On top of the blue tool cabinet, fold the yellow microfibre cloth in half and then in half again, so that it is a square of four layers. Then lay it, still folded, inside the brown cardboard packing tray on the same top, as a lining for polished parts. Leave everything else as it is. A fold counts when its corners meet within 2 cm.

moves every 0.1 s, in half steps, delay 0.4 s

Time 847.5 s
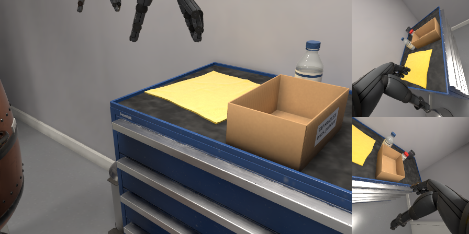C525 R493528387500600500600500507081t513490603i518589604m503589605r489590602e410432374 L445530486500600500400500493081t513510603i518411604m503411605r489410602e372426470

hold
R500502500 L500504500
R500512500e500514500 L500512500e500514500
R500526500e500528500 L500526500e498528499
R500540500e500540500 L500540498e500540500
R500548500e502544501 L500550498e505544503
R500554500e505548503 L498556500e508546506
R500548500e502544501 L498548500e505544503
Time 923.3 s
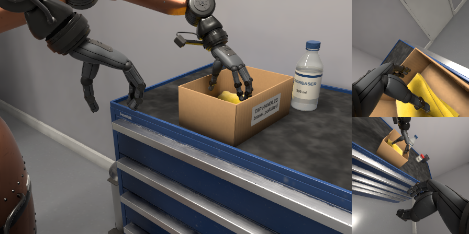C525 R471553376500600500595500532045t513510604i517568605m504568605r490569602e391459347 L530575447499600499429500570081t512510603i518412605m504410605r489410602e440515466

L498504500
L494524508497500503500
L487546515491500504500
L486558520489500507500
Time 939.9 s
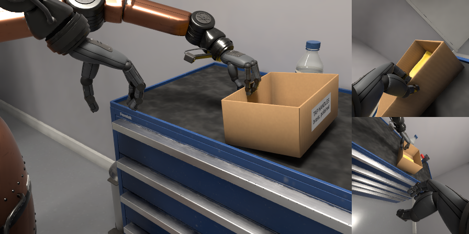C525 R471553376500600500595500532045t513510604i517568605m504568605r490569602e391459347 L543577446527593475431536562000t512471605i514459605m503459603r490460603e440529472

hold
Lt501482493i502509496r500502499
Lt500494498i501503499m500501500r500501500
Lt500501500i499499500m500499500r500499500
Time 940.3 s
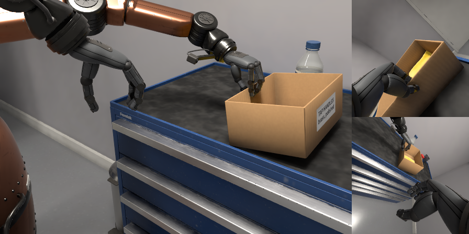C525 R471553376500600500595500532045t513510604i517568605m504568605r490569602e391459347 L543577446527593475431537562000t512471605i514459605m503459603r490460603e441529471

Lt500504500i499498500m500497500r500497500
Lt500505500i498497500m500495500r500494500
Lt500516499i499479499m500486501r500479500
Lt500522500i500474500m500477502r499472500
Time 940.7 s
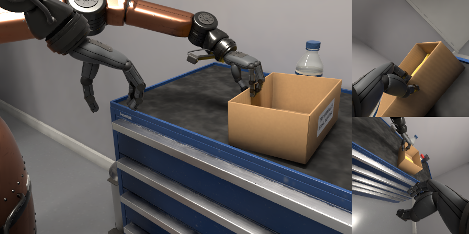C525 R471553376500600500595500532045t513510604i517568605m504568605r490569602e391459347 L543577446527593475431537562002t513472605i515457606m503458603r490460603e441529471

Lt500515500i502477500r500476499
Li502487500
Lm500493500
Li502499500
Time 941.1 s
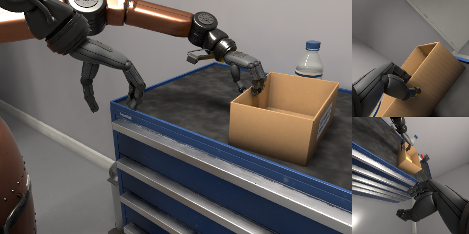C525 R471553376500600500595500532045t513510604i517568605m504568605r490569602e391459347 L543577446528593475431538562038t512489605i514437605m503440605r489437603e441529471

Li502500500
Li502500500
hold
L500496500
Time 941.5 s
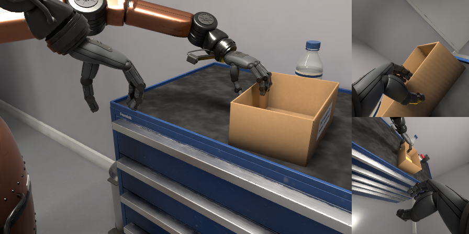C525 R471553376500600500595500532045t513510604i517568605m504568605r490569602e391459347 L543577446528593475431538562050t512493605i516429605m503431605r489429602e441529471

L499476502
L497454503
L490438502
L478432503503498503500
L453438511506492507500
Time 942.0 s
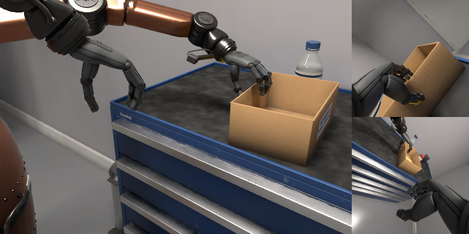C525 R471553376500600500595500532045t513510604i517568605m504568605r490569602e391459347 L543575446528593475431538562051t512493605i517429605m503430605r489429602e441528471

L426452516509488510500
L406460521510486514500e425382529
L402464520510486516500
L407468517510486516500
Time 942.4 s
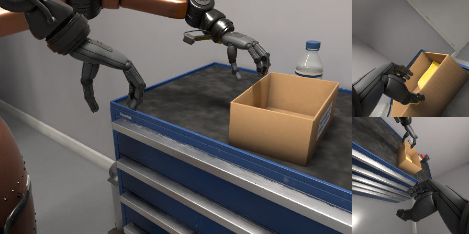C525 R471553376500600500595500532045t513510604i517568605m504568605r490569602e391459347 L538562447526594477429535561051t512493605i517429605m503430605r489429602e435514475

L416472517510488514500
L428476516509490512500
L441480512507492511500
L466488504504496507500
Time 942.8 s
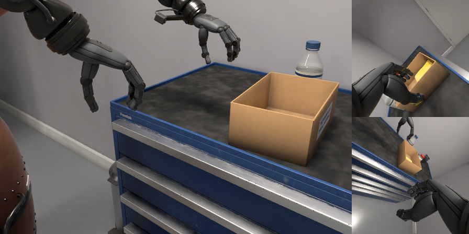C525 R471553376500600500595500532045t513510604i517568605m504568605r490569602e391459347 L518554452518597487420523555051t512493605i517429605m503430605r489429602e419491479

L488496501
hold
hold
hold
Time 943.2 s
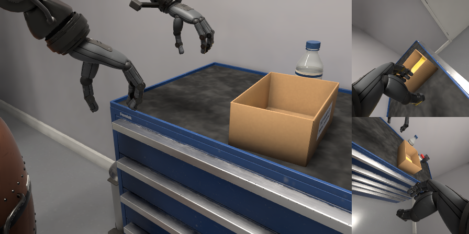C525 R471553376500600500595500532045t513510604i517568605m504568605r490569602e391459347 L505550454512599492415514551051t512493605i517429605m503430605r489429602e409481477

hold
hold
hold
hold
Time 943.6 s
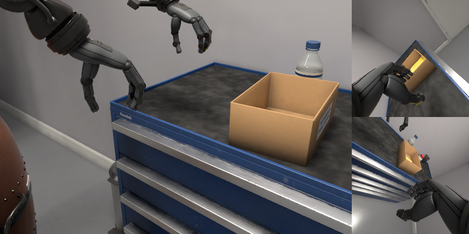C525 R471553376500600500595500532045t513510604i517568605m504568605r490569602e391459347 L505550455512599493415514551051t512493605i517429605m503430605r489429602e409481477

hold
hold
hold
hold
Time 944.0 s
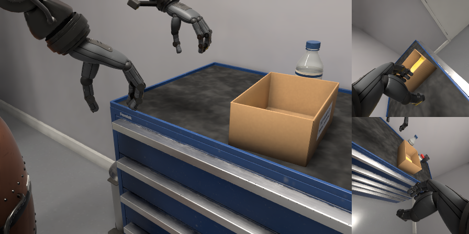C525 R471553376500600500595500532045t513510604i517568605m504568605r490569602e391459347 L505550454512599492415514551051t512493605i517429605m503430605r489429602e409481477

hold
hold
hold
hold
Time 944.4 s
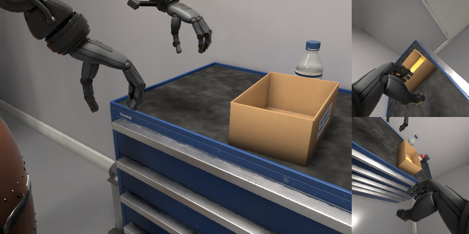C525 R471553376500600500595500532045t513510604i517568605m504568605r490569602e391459347 L505550454512599492415514551051t512493605i517429605m503430605r489429602e409481477

done
